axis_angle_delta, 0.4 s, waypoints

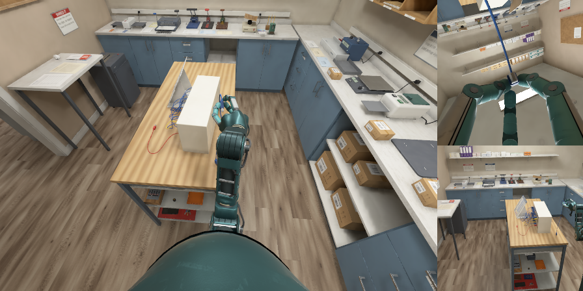R 616 -21 448, 97 26 0, -19 70 69, 12, tips 0 -6 151, 17 10 155, -14 8 153. Base. Head 0 50. Camera 107 0 822, 64 0 -77, 0 -100 0

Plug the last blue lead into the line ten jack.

position: 0.0 0.0 0.0; gripper: 0.0; thumb: 0.0 0.9 -0.5; index: -1.5 -0.8 -0.7; middle: 0.0 0.0 0.0
base: 0.0 0.0 0.0
